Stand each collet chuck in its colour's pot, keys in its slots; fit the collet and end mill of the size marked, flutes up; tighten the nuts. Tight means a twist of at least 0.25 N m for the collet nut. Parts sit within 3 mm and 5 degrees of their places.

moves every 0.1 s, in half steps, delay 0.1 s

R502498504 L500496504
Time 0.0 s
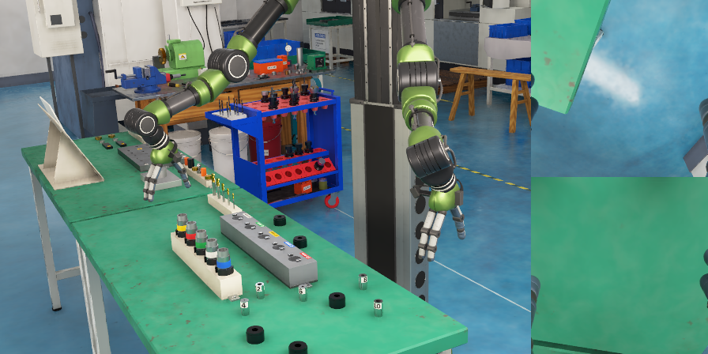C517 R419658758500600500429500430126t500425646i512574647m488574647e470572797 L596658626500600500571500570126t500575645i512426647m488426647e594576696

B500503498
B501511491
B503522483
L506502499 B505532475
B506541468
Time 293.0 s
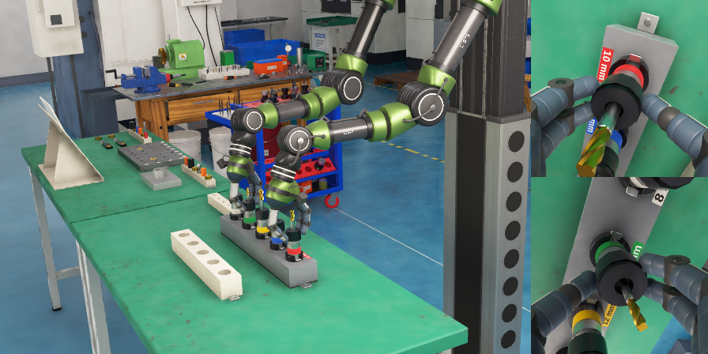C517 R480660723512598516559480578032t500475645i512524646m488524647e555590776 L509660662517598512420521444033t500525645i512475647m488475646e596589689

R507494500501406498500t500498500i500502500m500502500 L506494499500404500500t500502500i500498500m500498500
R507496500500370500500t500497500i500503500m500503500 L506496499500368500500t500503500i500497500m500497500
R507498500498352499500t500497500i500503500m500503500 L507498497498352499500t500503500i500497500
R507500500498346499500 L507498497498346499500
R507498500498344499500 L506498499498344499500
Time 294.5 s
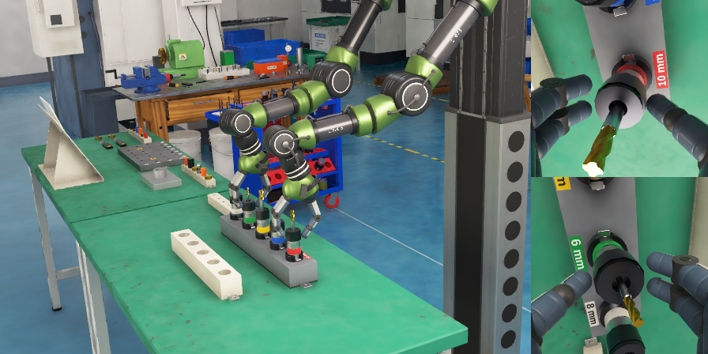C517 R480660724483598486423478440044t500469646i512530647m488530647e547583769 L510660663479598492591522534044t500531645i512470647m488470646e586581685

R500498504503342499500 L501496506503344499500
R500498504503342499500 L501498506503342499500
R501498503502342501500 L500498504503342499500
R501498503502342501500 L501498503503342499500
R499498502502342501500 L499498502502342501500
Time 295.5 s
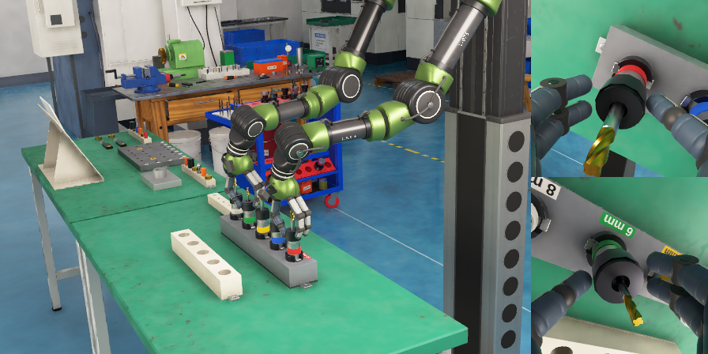C517 R480660723521597493593478471044t500469646i512530647m488530647e555589773 L509660662518598488420522556044t500531646i512470647m488470646e595588687

R498496499500392504500 L497498501501392503500
R497498501500438504500 L496498502500438504500
L499498502
hold
hold
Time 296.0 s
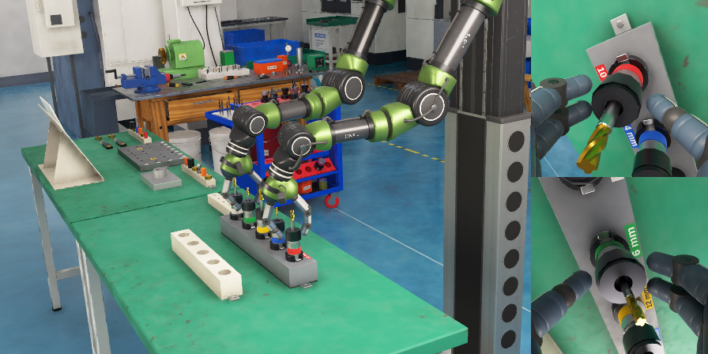C517 R480660723520598506594479527044t500469646i512530647m488530647e556590774 L509660662520598500402520502044t500531646i512470647m488470646e597589688

hold
R503502502t500505500i500496500m500495500 L503500502t500495500i500504500m500504500
R505504503501498498500t500506500i500495500 L505504503498500499500t500494500i500505500m500505500
Rt500506500i500495500m500495500 Lt500494500i500505500
R503502502t500503500i500495500m500495500 Lt500494500i500505500m500505500
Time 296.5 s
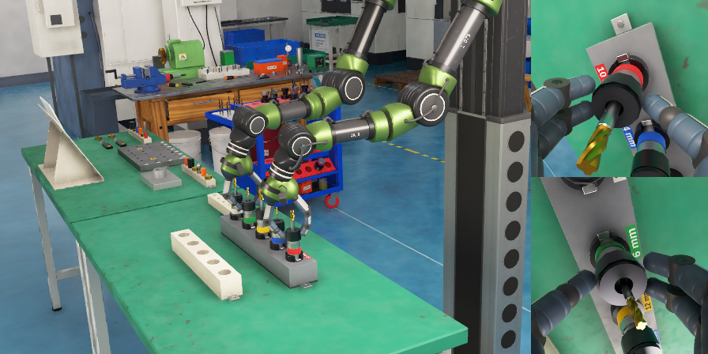C517 R480660723520598506594479528036t500473646i512526647m488526647e556590774 L509660663521598499402521502036t500526646i512474647m488474647e597589688

Rt500500499i500495500m500498500 Lt500498499i500501500m500501500
R503500502500508500500t500504498i500498499m500497499 L504500500500508500500t500494498i500504499m500504499
R503500502500550500500t500510497i500495498m500494498 L505500503501548498500t500489496i500508498m500507498
R502500504500596500500t500514496i500493497m500491497 L505500503501594498500t500485495i500510497m500510497
R503498507500632500500t500512497i500494498m500493498 L506500506501630498500
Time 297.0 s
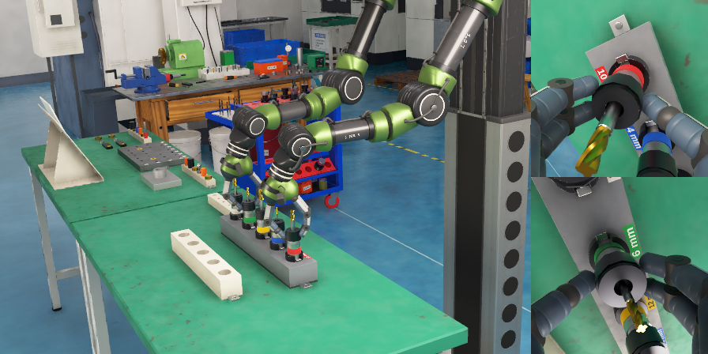C517 R480660723522598502597478508033t500474645i512524646m488524646e555590774 L509660663521598495405522522032t500525645i512476646m488476646e596589688

R505498508500648500500t500512497i500493499m500492498 L506498506502648501500
R506498506502654501500t500513496i500492498m500491497 L508498505502656501500t500487496
R506498506502658501500t500514496 L508498505503658499500
R507498504503658499500 L510498504503660499500
R507498504503658499500 L509498501503660499500
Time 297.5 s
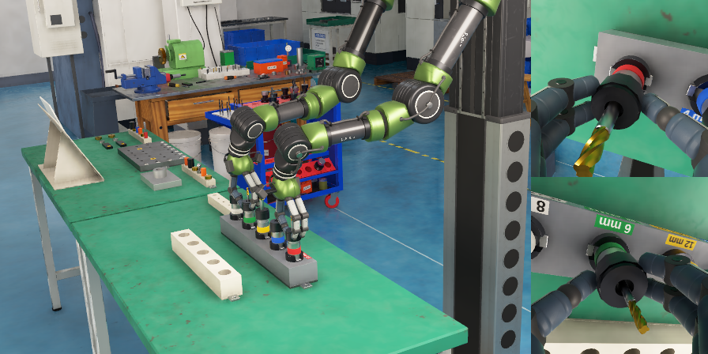C517 R480661724512597481556478420032t500474645i512524646m488524646e552587771 L510660663506597479471522593032t500525645i512476646m488476646e592586686

R508498503503658499500 L509498501503660499500
R508498503503658499500 L508498498504658498500
R509498501503658499500 L508498498502658497500
R507498500502656497500 L508498495502658497500
R507498500502656497500 L506498494501658498500
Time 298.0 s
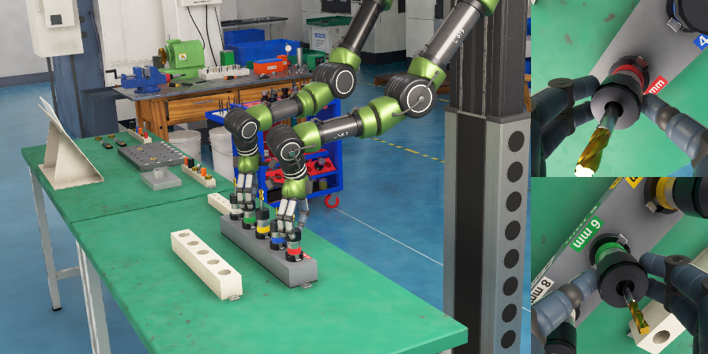C517 R481661724490598481455478414032t500475645i512524646m488524646e548584769 L510661663484598485569522569032t500525645i512476646m488476646e587582685

R506496499501656498500 L506498494499658497500
R504496498501658498500 L504496493499658497500
R504498498501658498500 L501496494498660499500
R504498498499658497500 L501496494498660499500
R502498497499658497500 L500496496498660499500
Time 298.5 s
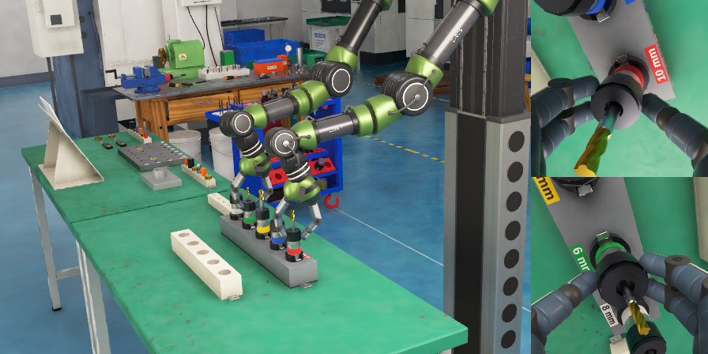C517 R481661723479598500402479499032t500475645i512524646m488525646e546583770 L510661662479598507593522472032t500524645i512476646m488476646e587582687

R501496498498658499500 L499496494498660499500
R501498498498658499500t500512497i500491497m500489497 L498496496497660501500
R500498500500658500500 L497496498497660501500
R498498499499658502500 L496496500496658502500
R499498502499658502500 L497496501496658502500
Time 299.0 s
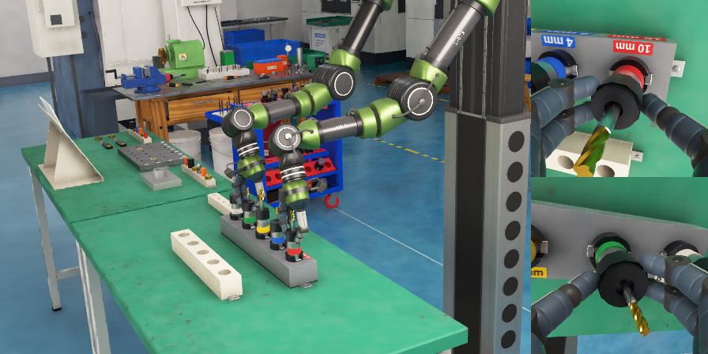C517 R481661723491598519454479586032t500475645i512524646m488524646e550587773 L510661662497598522518522404032t500524645i512476646m488476646e591586689

R498498503499658502500 L496496502498658503500
R498498503499658502500 L498496503499660502500
R498498503500650504500 L498498503499652502500
R498498503500610504500 L498498503498610503500
R501498503500564504500 L499496502500564504500
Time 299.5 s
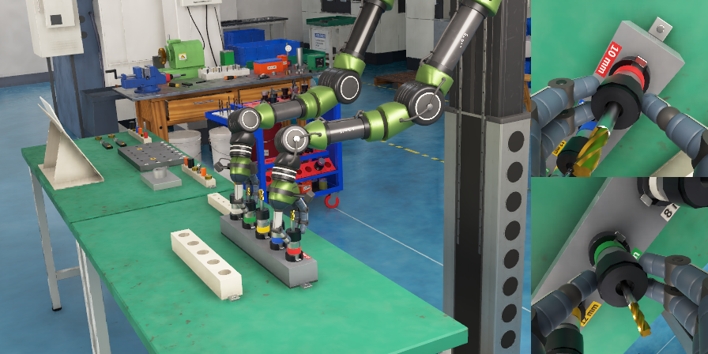C517 R480661723512598518549478584032t500475645i512524646m488524646e554590775 L509661662517598514428522435032t500524645i512476646m488476646e596589689

L502496501
hold
hold
hold
R503496502t500509498i500493499m500492498 L503496502500500500500t500491498i500507498m500507498
R503496502502490501500t500503499i500498499m500497499 L503494502500492500500t500497499i500502499m500502499
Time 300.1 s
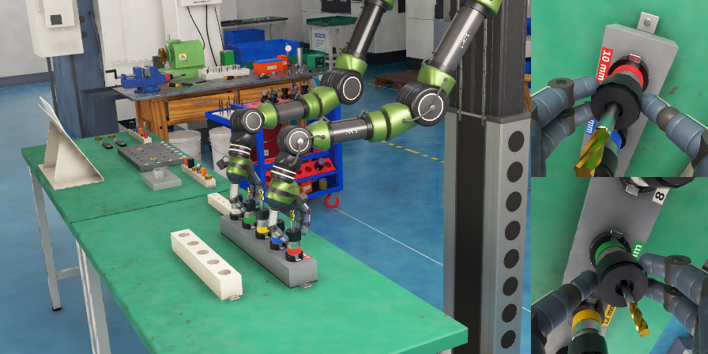C517 R480661723513598516559479578032t500475645i512524646m488524646e555590776 L509661662517598512420521444032t500524645i512476646m488476646e597589689

R505496503502450501500t500499500i500501500m500501500 L504494500500452500500t500501500i500499500m500499500
R506496501502404501500t500498500i500502500m500502500 L506494499500406500500t500502500i500498500m500498500
R506496501502368501500t500497500i500503500m500504500 L508496498500370500500t500503500i500497500m500497500
R506496501499352502500i500503500m500504500 L508498498498352499500t500502500i500496500m500496500
R506498501497346501500 L507498497498344499500i500497500m500498500
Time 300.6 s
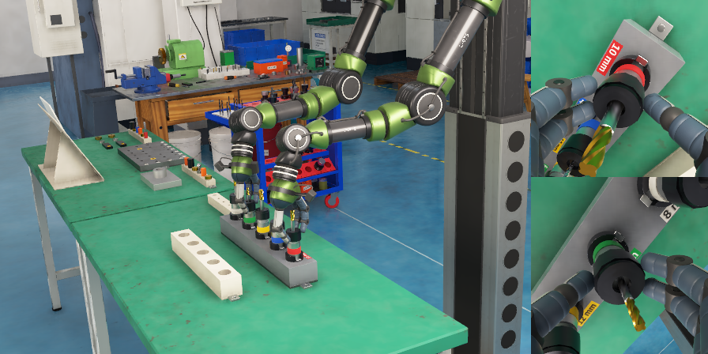C517 R481660723504598522514478596039t500470645i512526646m488527646e553589775 L510660662510598520457522413039t500529645i512473646m488473646e595588690

R504498500496344500500 L504496498496342500500t500501500m500499500
R504498500497342498500 L506498499497342498500
R504496500498342499500 L504498500498342499500m500499500
R505498503498342499500i500501500m500501500 L506498501498344499500t500501500i500499500
R507496504499344497500 L506496501498344499500
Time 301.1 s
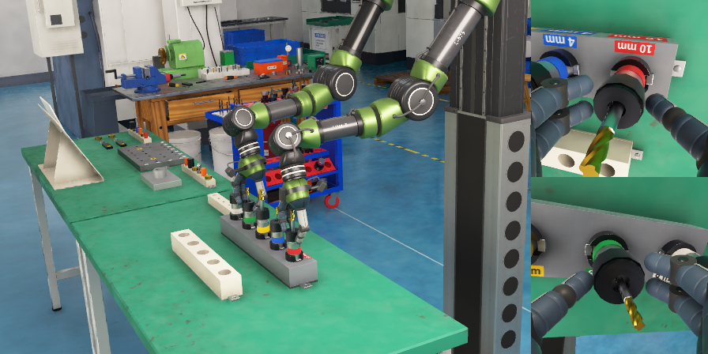C517 R481660723482598513421478558041t500470645i512528646m488529646e548586772 L510660662487598518557522421042t500530645i512471646m488471646e589584688

R507498504499344497500 L508496503499344497500
R504496505501344498500 L507496504499342497500
R504498505501342498500 L507498504499342497500
R504498505501342498500t500499500i500501500 L504498505501342498500
R502496504501342498500 L504498505501344498500
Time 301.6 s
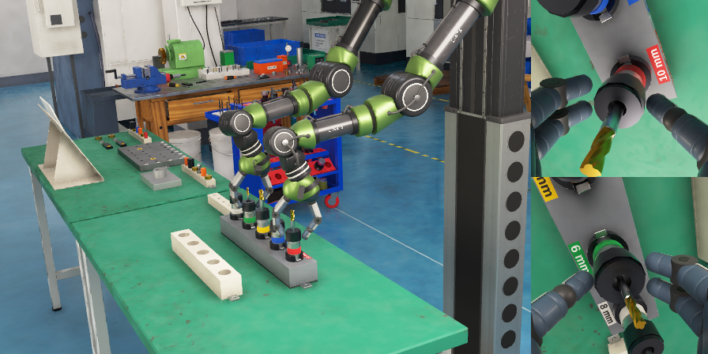C517 R480660724480598490412478457042t500470645i512529646m488529646e546583769 L510660663479598497597522514043t500531645i512470646m488471646e586581686

R501496506503344499500 L502496504501344498500
R501496506503344499500 L502496504501344498500
R500498504502342501500 L501496506503342499500
R501498503502342501500 L500498504502342501500
R499498502502342501500 L500498504502342501500
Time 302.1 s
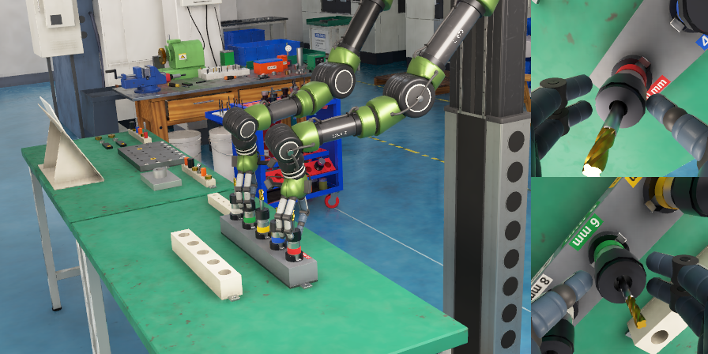C517 R480660724500598478497478403043t500469645i512529646m488529646e550585769 L510660663493598479533522592043t500531645i512470646m488471646e589583685

R499498502502342501500 L499498502502342501500
R497498501502342501500 L499498502502342501500
R499498502501342503500 L499498502502342501500
R498498499501344503500 L497498501501344503500
R500498500500344504500 L500498500501344503500
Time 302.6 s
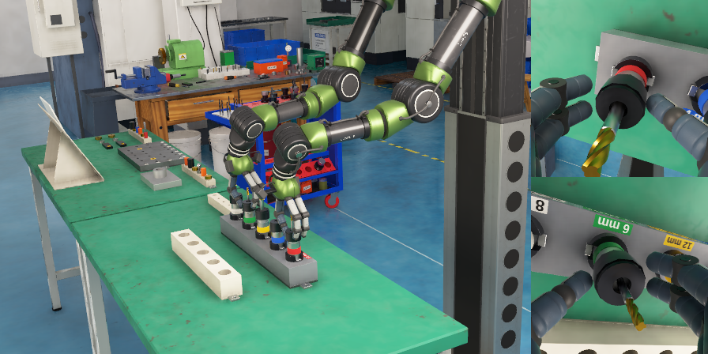C517 R480660723520597489585477452043t500469645i512529646m488529646e554589772 L510660662516597484434522571043t500531645i512470646m488471646e594587686

R499498497498352503500 L498498499500352504500
R498498499498392503500 L497498501500392504500
R497498501498438503500 L497498501500438504500
L499498502
hold
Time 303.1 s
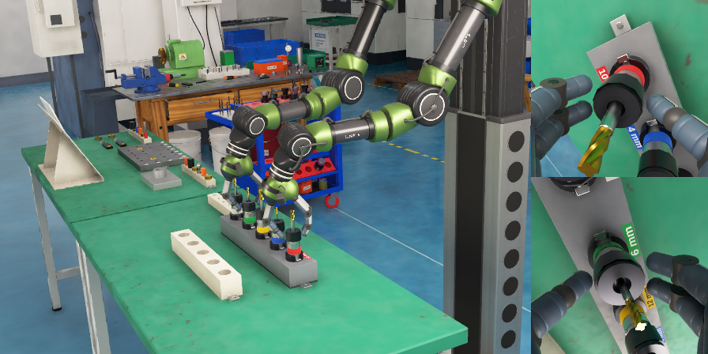C517 R480660723521598506594479526043t500469645i512529646m488529646e556590774 L509660662521598499402521504043t500531645i512470646m488471646e597589688

hold
hold
R504500500t500504500i500497500m500496500 L503500502498500499500t500496500i500504500m500504500
Ri500496500 L503502502t500495500i500505500
R503502499t500504500m500495500 Lm500504500
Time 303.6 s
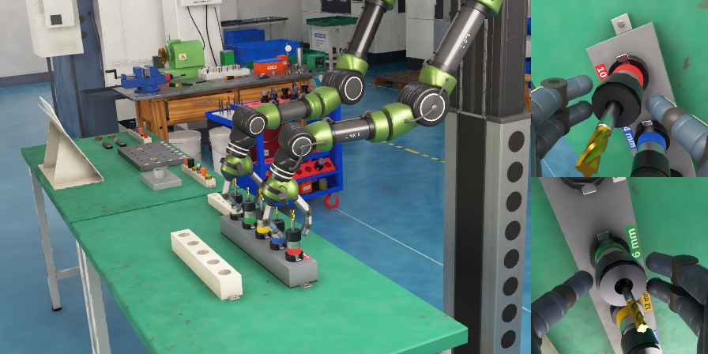C517 R480660723520598506594479528039t500472645i512527646m488527646e556590775 L509660663521598499402521502038t500528645i512473646m488473646e597589688

Rt500499500i500496500m500496500 Lt500495500i500505500m500504500
Rt500499500i500496500m500496500 Lt500501500i500505500m500499500
R502498501502508501500m500501500 L503498502500508500500t500498500i500501500m500501500
R503498502502548501500t500503500i500499500m500498500 L503500502501548498500t500493498i500504499m500505499
R502498504500594500500t500509498i500496499m500494498 L504500505501594498500t500488497i500507498m500509498
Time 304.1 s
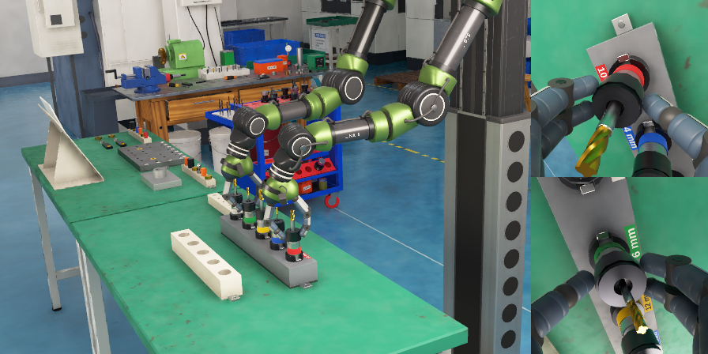C517 R480661723521598505595479522037t500471645i512524646m488525647e556590774 L509660663521598498403521508035t500527646i512475647m488474646e597589688

R501498506500630500500t500512497i500493498m500491498 L504500505501630498500t500492498i500504499m500505499
R503498507500648500500t500509497i500495498m500494498 L506498506502648501500t500492498i500505499
R505498508502654501500t500509498i500495499 L508498505502656501500t500490497i500506498m500505498
R505498508502658501500i500494499m500494499 L508498505504658500500t500489497i500507498m500507498
R506498506503658502500t500510497i500493498m500492498 L510498504503660499500t500488496i500508497m500508498
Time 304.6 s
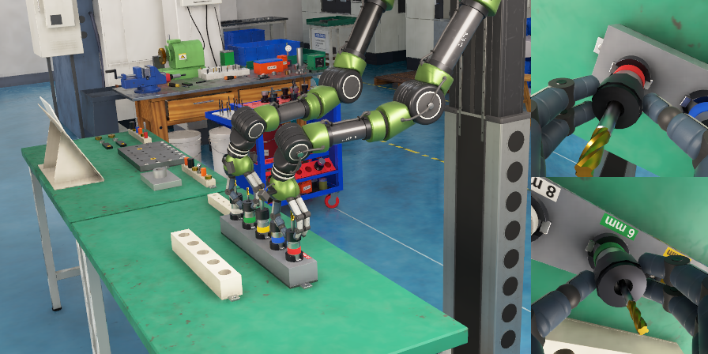C517 R480661724516598485572478434033t500474645i512523646m488523646e553588771 L510661663511597480451522584033t500526645i512476646m488475646e594587686

R507498504503658499500t500511497 L508498503503660499500t500487496
R507498504503658499500t500512497i500491498m500490498 L509498501503658499500
R508498503503658499500 L509498501504658498500t500488497i500508498
R508498503503656499500 L508496498502658497500
R509498501501656498500 L507496497502658497500
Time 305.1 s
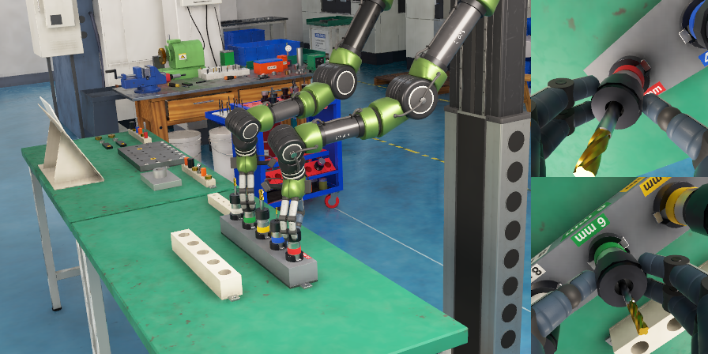C517 R481661724494598479474478406032t500474645i512523646m488523647e549584769 L510661663488598482553522582033t500525645i512476646m488475646e588583685

R507498500501656498500 L507496497499658497500
R508498498501658498500 L505498496499658497500
R507498497501658498500 L505496496499658497500
R507498497499658497500 L503496495499658497500
R504498498499658497500 L503496495498658499500
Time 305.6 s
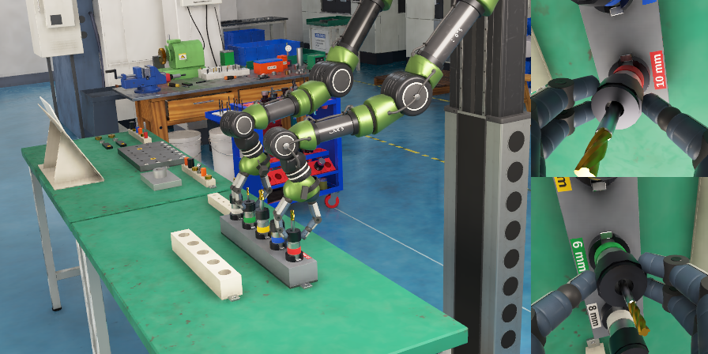C517 R481661723478598496405478478032t500475645i512523646m488523647e547583769 L510661662479598502597521492033t500525645i512476646m488475646e586581686

R504498498499658497500 L500496496498660499500
R502498497498658499500 L499498497498660499500
R502498497498658499500 L499496497498660499500
R501498498498658499500 L498496499497660501500
R498498499497658501500 L498498499497660501500
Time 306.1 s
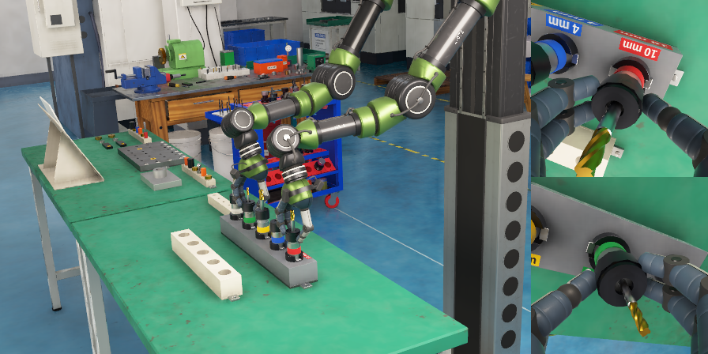C517 R481661723486598517437478574032t500475645i512523646m488523647e549586773 L510661662493597521538522410033t500525645i512476646m488475646e590585688

R500498500497658501500 L497498501496658502500
R499498502497656501500 L497498501498658503500
R499498502497656501500 L498498503498658503500
R499498502499648502500 L498498503498650503500
R499498502498608503500 L499496502498610503500
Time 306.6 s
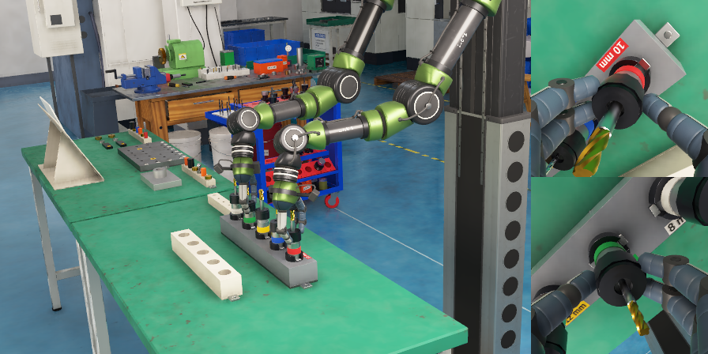C517 R480661723509598520536478591032t500474645i512523646m488523647e554590775 L509661662515598517439522424033t500526645i512476646m488476646e595588690

R502498501498562503500 L499496502498564503500
L502496501
hold
hold
hold
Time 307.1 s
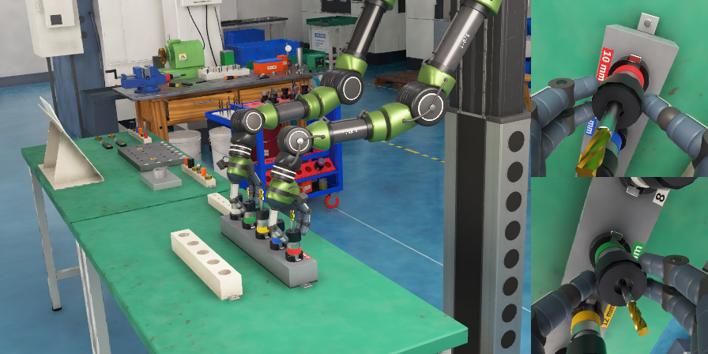C517 R480661723513598516559480578032t500474645i512523646m488523647e555590776 L509661662517598511420521444032t500525645i512476646m488476646e597589690

R504496500t500509498i500493498m500492498 Lt500491497i500506498m500506498
R504494500502492501500t500503499i500498499m500497499 L502494501500492500500t500497499i500502499m500502499
R504494500502452501500t500499500i500501500m500501500 L504494500501452498500t500501500i500499500m500499500
R507496500501406498500t500498500i500502500m500502500 L506494499501406498500t500502500i500498500m500498500
R507496500500370500500t500497500i500503500m500504500 L508496498500370500500t500503500i500497500m500497500
R507498500498352499500t500497500i500504500m500504500 L508498498499352502500i500497500m500497500
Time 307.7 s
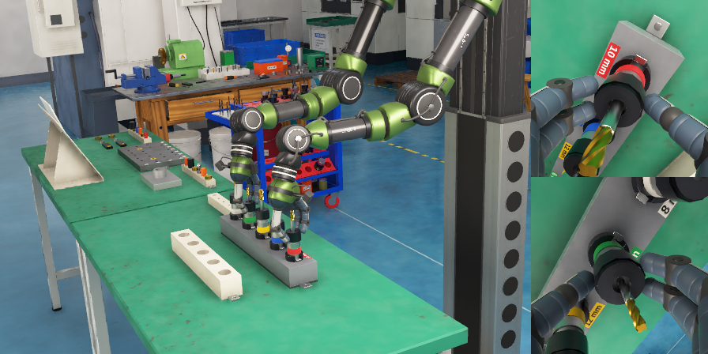C517 R481660723505598521524478595037t500471645i512525647m488525647e554590775 L510660662512598518448522417038t500529645i512474646m488474646e595588690

R507498500498346499500 L507498497497344501500t500501500
R506498501498344499500 L506498499497342501500t500501500
R506498501498342499500t500501500i500502500m500503500 L506498499497342498500m500499500
R506498501497342498500t500501500 L504498500497342498500i500499500
R506496501499342497500t500500501 L506498501497344498500i500498500m500499500
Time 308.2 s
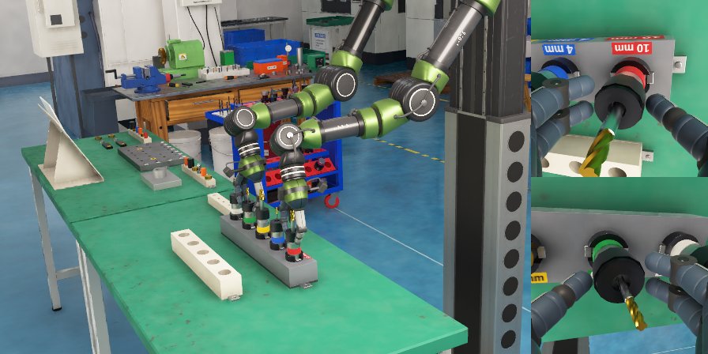C517 R481661723484598515428478566043t500470645i512529647m488530647e550587773 L510660662490598519548522415042t500530645i512472646m488471646e590585689

R505496503499342497500t500499500i500501500 L506496501498344499500
R505496503499344497500 L508496503498344499500
R504496505499344497500 L505496503498342499500
R504498505501344498500 L507498504501342498500
R504498505501342498500 L507498504501342498500t500501500
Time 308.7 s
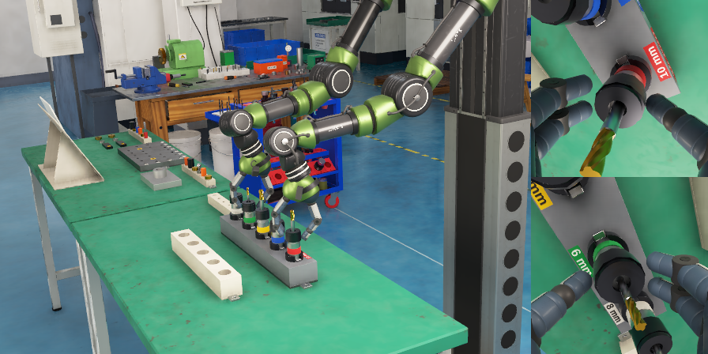C517 R481660724479598492408478467044t500469645i512530647m488530647e547584770 L510660663478598499598522503043t500530645i512470646m488471646e586582686

R502498504503342499500 L504496505501344498500
R501496506503342499500 L501496506501344498500
R501496506503344499500 L501496506501344498500
R500498504503342499500 L502498504503342499500
R501498503503342499500 L501498503502342501500
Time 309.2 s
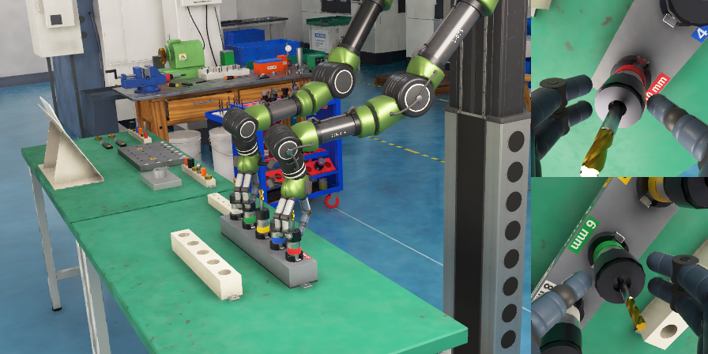C517 R480660724497598478486478403044t500469645i512530647m488530647e549584769 L510660663491598480543522588044t500531645i512470646m488471646e588582685

R499498502502342501500 L501498503502342501500
R499498502502342501500 L498498503502342501500
R497498501501342503500 L499498502502342501500
R499498502501344503500 L499498502501342503500
R498498499501344503500 L497498501501342503500
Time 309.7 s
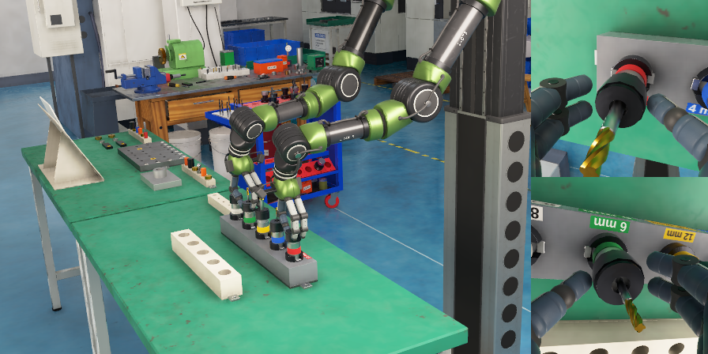C517 R480660723518597487579478443044t500469645i512530647m488530647e553588771 L510660662514597483442522578044t500531645i512470646m488471646e593586686

R500498500501344503500 L500498500501344503500
R499498497500350504500 L498498499501352503500
R498498499500392504500 L497498501500392504500
R497498501498438503500 L496498502498438503500
hold
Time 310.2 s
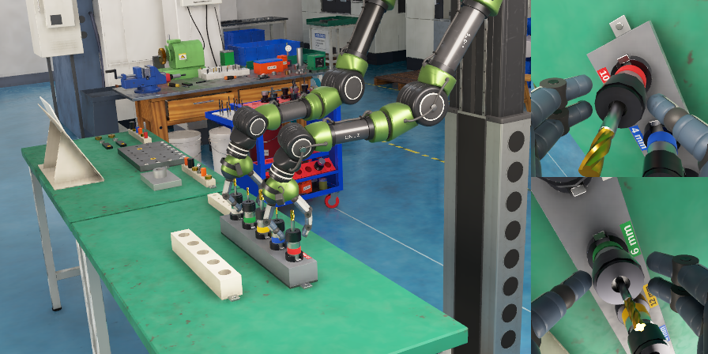C517 R480660723520598506595479525044t500469645i512530647m488530647e556590774 L509660662521598499402521505044t500531645i512470646m488471646e597589688

hold
hold
hold
Rt500504500i500496500m500495499 L504500500t500497500i500504500m500504500
R503500502i500495500m500494499 L503502499502500501500t500496500
Rt500504500i500495500m500495500 L503502499i500504500m500504500
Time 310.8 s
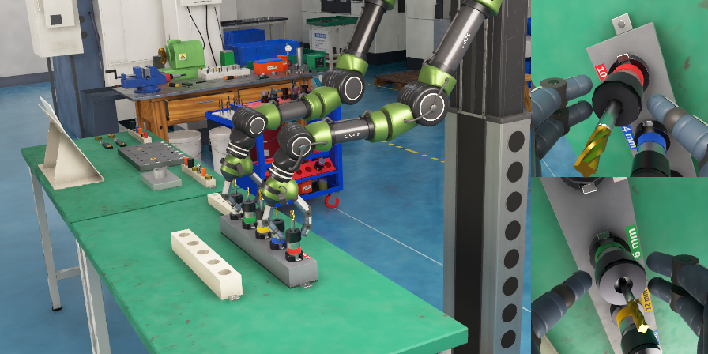C517 R480660723520598506594479528041t500470645i512528647m488528647e556590775 L509660663521598499402521501041t500530645i512472646m488472646e597589688

Rt500504500i500495500m500496500 Lt500496500i500504500m500504500
Rt500499500i500495500m500496500 Lt500496500i500504500m500504500
R502500501500508500500t500499500i500499500m500499500 L502500501500508500500t500501500i500499500m500499500
R503500502500548500500t500505499i500497499m500497499 L503500502500548500500t500496499i500503499m500503499
R502500504500594500500t500511497i500494498m500494498 L504500505500596500500t500491497i500507498m500507498
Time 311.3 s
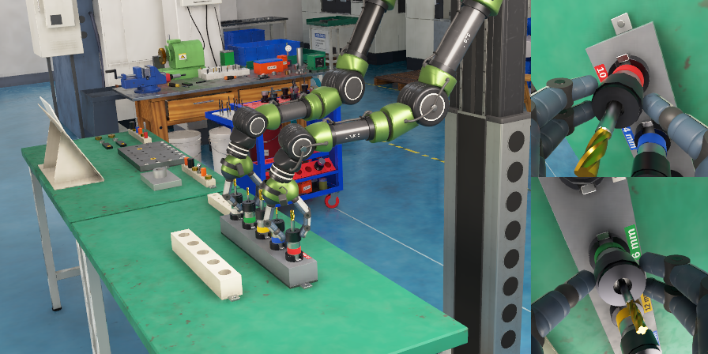C517 R480661723520598505594479526036t500471645i512524647m488525647e556590774 L509661663521598499402521504037t500528645i512474647m488474647e597589688

R502500504500630500500t500515496i500491497m500491497 L504500505500632500500t500487496i500510497m500510497
R503498507502648501500 L506498506500648500500i500508498m500508498
R503498507502656501500m500490498 L506498506502654501500t500488497m500508498
R506498506502658501500 L508498505502658501500
R506498506502658501500 L508498505503658499500
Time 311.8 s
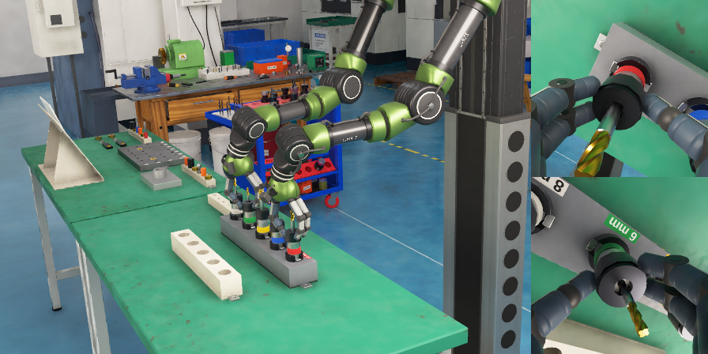C517 R480661724518598486579478442033t500474645i512523646m488524646e553588772 L509661663513598482443522579032t500526644i512477646m488477646e593587686

R507498504503658499500m500490497 L508498503503658499500
R507498504503658499500 L509498501503658499500
R507498504503658499500 L509496501503658499500
R508498503503658499500 L510496499502658497500
R506498501501656498500 L508496498500658496500
